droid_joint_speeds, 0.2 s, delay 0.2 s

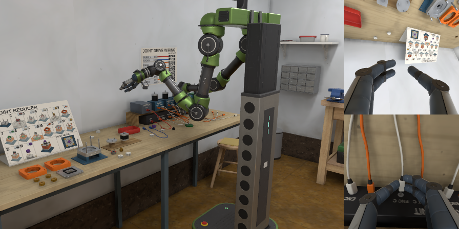R joints 0 36 51 -40 -78 -92, 698 -292 854, 6 1 -100, -16 99 0, 6, tips 0 -12 145, 12 12 146, -12 11 147. L joints 23 3 137 -46 -80 -98, 494 496 1170, 69 41 -60, -34 91 24, 25, tips 0 21 145, 12 -21 146, -12 -20 146. Torso joints 678. Base. Camera -907 1615 1443, 66 -72 -24, -74 -67 0

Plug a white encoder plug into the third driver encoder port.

[0.00, 0.01, -0.02, -0.01, 0.02, 0.04, 1.00, 0.000, 0.000, 0.000, 0.000, 0.000, 0.000, 0.000, 0.000, 0.000, 0.00, 0.00, -0.01, 0.00, 0.00, 0.00, 0.81, 0.000, 0.000, 0.000, 0.000, 0.000, 0.000, 0.000, 0.000, 0.000, 0.000, 0.000, 0.000, 0.00]
